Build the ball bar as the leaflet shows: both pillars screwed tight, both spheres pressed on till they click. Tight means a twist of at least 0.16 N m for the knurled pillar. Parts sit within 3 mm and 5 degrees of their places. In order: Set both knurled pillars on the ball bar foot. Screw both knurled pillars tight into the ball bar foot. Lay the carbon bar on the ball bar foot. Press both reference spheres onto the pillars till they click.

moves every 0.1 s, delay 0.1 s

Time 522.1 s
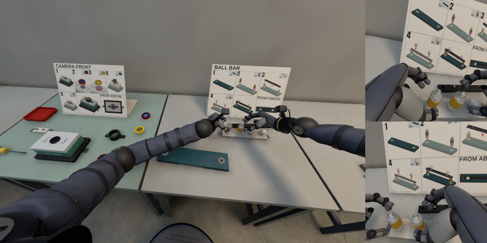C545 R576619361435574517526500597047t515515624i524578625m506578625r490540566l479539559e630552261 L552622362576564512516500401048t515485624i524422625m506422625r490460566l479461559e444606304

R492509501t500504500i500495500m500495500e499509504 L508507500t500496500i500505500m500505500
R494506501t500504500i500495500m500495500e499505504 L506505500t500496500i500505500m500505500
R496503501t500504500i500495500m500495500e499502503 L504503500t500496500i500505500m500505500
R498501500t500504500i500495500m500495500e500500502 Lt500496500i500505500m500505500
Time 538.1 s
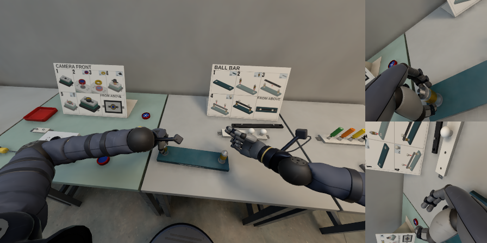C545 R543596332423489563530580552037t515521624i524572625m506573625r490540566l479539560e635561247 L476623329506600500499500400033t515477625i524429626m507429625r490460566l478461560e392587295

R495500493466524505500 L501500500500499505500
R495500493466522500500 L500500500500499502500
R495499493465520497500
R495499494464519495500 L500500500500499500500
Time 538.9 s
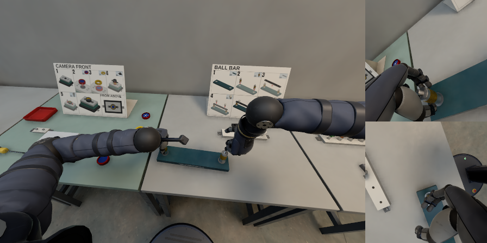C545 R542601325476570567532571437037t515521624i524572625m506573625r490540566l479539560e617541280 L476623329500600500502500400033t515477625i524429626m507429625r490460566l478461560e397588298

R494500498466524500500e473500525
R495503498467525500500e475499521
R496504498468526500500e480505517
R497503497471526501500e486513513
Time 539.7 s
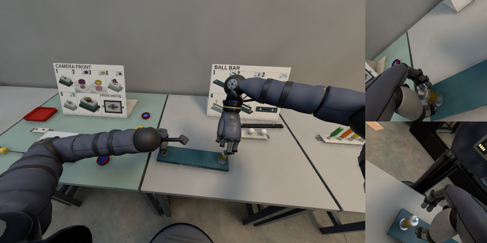C545 R541608320500600499495499400037t515521624i524572625m506573625r490540566l479539560e596547297 L476623329500600500501500400033t515477625i524429626m507429625r490460566l478461560e396588298

R499529500501480500500e486510509
R500528500501486500500e492512505
R501524500500491500500e495512503
R500517500500495500500e495508503
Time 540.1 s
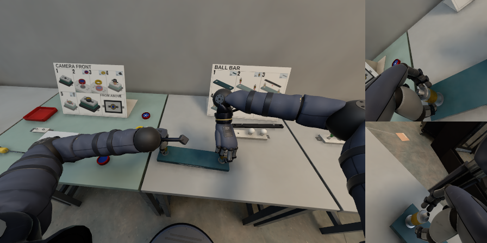C545 R541619320500600500516500401037t515521624i524572625m506573625r490540566l479539560e593551299 L476623329500600500501500400033t515477625i524429626m507429625r490460566l478461560e397588298

R500510500
R500505499
hold
R500500500
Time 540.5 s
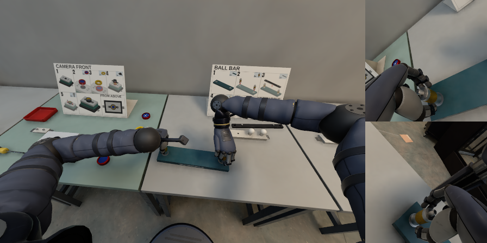C545 R541624320500600500519500402037t515521624i524572625m506573625r490540566l479539560e592554300 L476623329500600500501500400033t515477625i524429626m507429625r490460566l478461560e397588298

hold
Rt500505500i500495500m500495500 Lt500494500i500506500m500505500
hold
Ri500495500m500495500 Lt500494500i499506500m500505500
Rt500504500i500495500m500494500 Lt500499500i499506500m500505500
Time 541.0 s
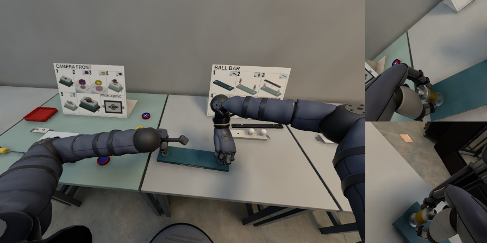C545 R541624320500600500519500402028t515525624i524568625m506569626r490540566l479539560e592554300 L476623329500600500501500400024t515473625i524435626m507433625r490460566l478461560e397588298

Rt500504500i500495500m500495500 Li500506499m500505500
Ri500495500m500494500 Li500501499m500505500
Rt499501500i500500499m500499500 Lt501487497i499505498m500503498
Rt501514496i499492498m500492497r500500499l500500499 Lt502472490i498512496m499509495r500500497l501499498
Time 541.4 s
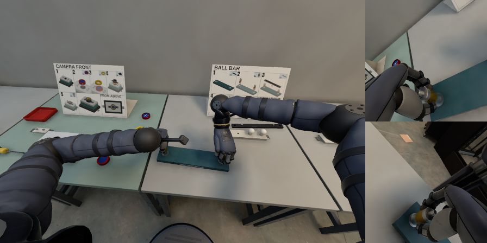C545 R541624320500600500519500402022t516528624i524565626m506564626r490540566l479539560e592554300 L476623329500600500502500400022t515474625i524437625m507437626r490460566l478461560e397588298

Rt503528489i498485495m499486493r500500497l500500497 Lt503469488i498515495m499511494
Rt504537483i497480493m499481491l501500497 Lm499512495r500500497l501500497
Rm499482491r500500497 Lt503472490i497515495r500500497l501500497
R500499500500501500500t504536483i496479492m499481491r500500497l501501497 L500499501500501500500t504469487i496517494m500513494
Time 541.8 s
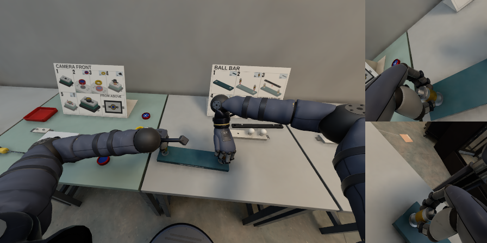C545 R541624320500600500519500402017t516530624i524563625m507562625r490540563l479539557e592554300 L476623328500600500501500400018t515470624i525437625m506437625r490460563l479461557e397588298

R501499500500507500500 L500499501500507500500t505465485i496519493m500515493r500500497l500500498
R501500500501524500500r500500497l500500498 L500500500500524500500t504472489i497515495m500511495r500500497l500500498
R500500500501541500500r500501497l500500498e525502486 L500500500500541500500t504468487i498517494m499513494l500500498
R500499500500549501500 L500500500500549500500t504465484i497519493m499514493r500499497l500499498
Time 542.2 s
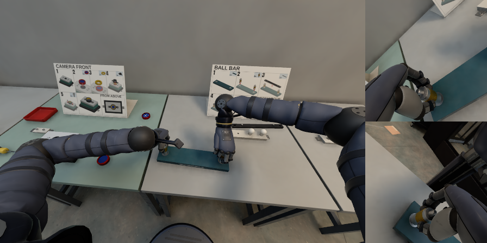C545 R541624320500600500494500400017t515530624i523563625m506562625r490540560l479540554e595555299 L476623328500600500477499403018t516470624i524437626m506438625r490460559l479460554e392586296

R500499500500549501500e533502477 L500500500500550499500t504462482i497521492m499516492l500499498
R500499500500546501500t505536483r500501498l500501498 L500500500500547499500e482475490
R500499500500543500500 L500500500500543499500r499499499l500499499
R500499500500542500500e528496474 L500499500500542499500
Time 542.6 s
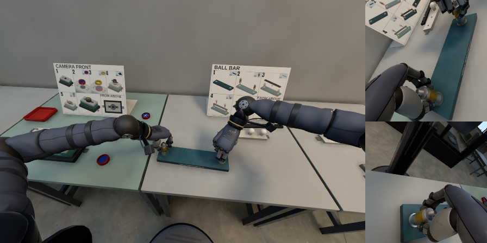C545 R541623320500600500430500429017t515530624i523563625m506562625r490541557l479540552e608555290 L476623329499600500418499442017t515470624i526438625m505438624r490459557l478459552e381575289

R500499499501541501500r499501499l500501499 L500499500500542499500
R500499499501542500500 L500499500500543499500r500498499
R500499500500545500500e520486474 L500499500500545500500
R499499500500544501500 L501499500500544500500
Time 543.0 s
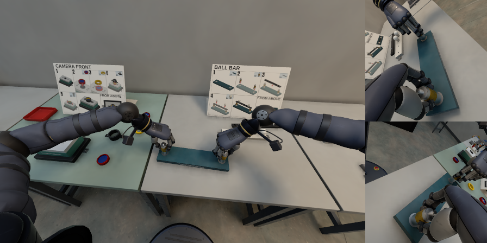C545 R541624320500600500401500486017t515530624i523563625m506562625r490542556l478541551e619554278 L476623329500600500400500503016t515469624i527438625m505438624r490457556l478459551e382573292

R499499500500536501500e508477486 L501499499500537500500t506463482i494521491
R499499500500529500500 L500499499500530500500
R499499500500527499500 L500499499500527500500
R499499499500527500500e502494495 L500499499500527500500
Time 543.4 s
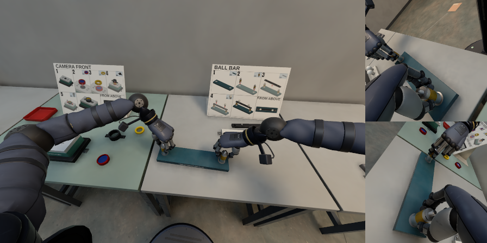C545 R541624320500600500407500537017t515530624i523563625m506562625r490542556l478542551e624545271 L476623329500600500415500553016t515469624i527439625m505438624r490457556l478459551e391575300

R499499499500527500500e507513492 L500499499500527500500t506466485i493519492m501514493
R499499499500527500500 L500499499501527500500t506463482i493521490m500516492
R499499499500528500500 L500499499501528500500t506465484i494521491m500515493e521493515
R499499500500533499500 L499499499500533501500t504468486i496520492m500513494l500499499
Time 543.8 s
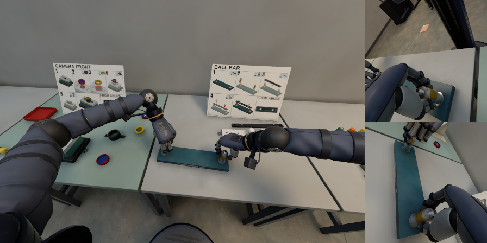C545 R541623320500600500430500571017t514530624i523563625m506562625r490542556l478542551e625546269 L476623328501600500444500583017t516470624i525438625m505438624r490457556l478459551e400576306

R499499500500540499500t507537483r500501500 L499499499500539501500e530493517
R499498500501545500500 L499499499500544500500t503473489i496517493m501510495e531489517
R499498500501548500500 L499499499501547500500e531474518
R499498501500550499500 L499499499501549500500e533459518
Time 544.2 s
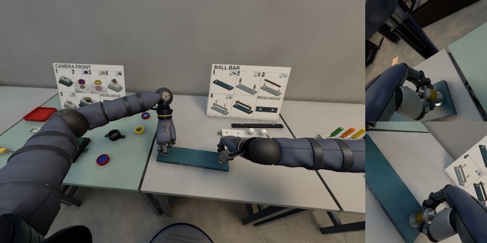C545 R541623320499600500483500599017t514530624i523563625m506562625r490543556l478542551e622553273 L476623328501600500502500600017t516470624i526438625m506438624r490457555l478458550e412572314

R499498501500551499500 L499499500500549500500m500510496e531452514
R499498501500539499500 L498499500500538501500t503471488i495518493m500511495e523468508
R499498501500519499500 L498499500500518501500t503473490m500511496
Lt504469488i495519493m500512495
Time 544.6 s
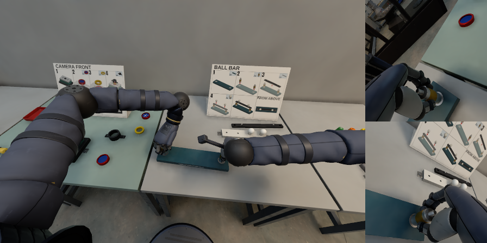C545 R541624320499600501545500590017t514530624i523563625m506562625r490543556l478542551e608560288 L476624328500600500560500580018t516470624i524437625m506438625r490457555l478458550e425556320

Lt504466485i496521492m500514494
L499499500t505462482i497522491m500516492
Rt503520494i499490497m499490496 Lt503480493i499512496m500508496
R499498501500499499500t500501500i500499500m500499500 L499499500501498499500t501500500i499500500m500501500
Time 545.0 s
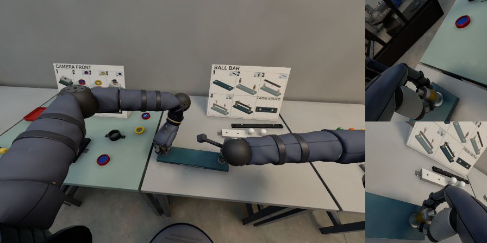C545 R541624320499600501545500589017t514530624i523563625m506562625r490543556l478542551e608560289 L476624328500600499561501579017t515470624i525438625m506438625r490457555l478458550e425556320

R499498501500498499500t500499500i500501500m500502500 L499499500501497499500t500502500i499498500m500499500
R499498501500496499500t500498500i499503500m501503500 L499499500500495500500t500503500i499497500m500497500
R499499500500485499500t500497499i499504499m500503499 L500500500500484500500t501503500i499496500m500496500
R500500500499468499500t501494500i500507500m500506500r500499502l500499501 L500500500500466499500t501505500i499494500m500493500r500501502l500501501e483503496
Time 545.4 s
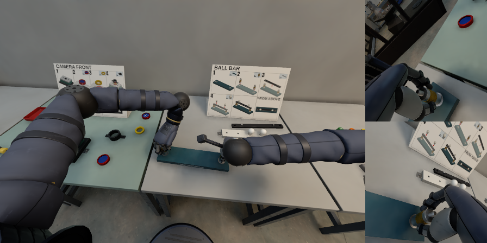C545 R540623320500600501539499592024t514526624i523565626m506565626r490543556l478542551e609560288 L476623328500600500555500583024t515474624i524435626m506435625r490457555l478458550e425556320

R501501500499456500500t501495500i501504500m500506500r500499504l501497503 L500500500500454499500i500495500r500504504l501502505
R501500499500452500500t501498500m500504500l501498505 L500500500500450500500t500502500m500497500r500501505l500502503e467504489
R501499499501452500500i501500500r500499506 L500500499500450500500r500501503l501502505
R501500499500452500500t500501500r500499505l500500502 L500500499500451499500t500499500r500499504l500500503e462500484
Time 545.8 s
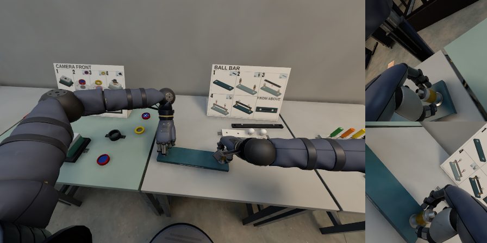C545 R540624320501600500476500597033t515522624i523570625m506571626r490541560l479539555e621556276 L476624329499600500491500600033t515478625i524430626m506429625r490459560l478460554e414558317

R500500500500457500500r500499505l500500502e509476485 L499500500500455499500m501500500r500500504l501500503
R500499501500465501500r500500502 L500499501500463499500
R501499501500471501500r500500502l500500502 L500500500500469499500r500500502l500500502
R501500501500473501500r500500501 L500500499500472499500r500500502l500500502
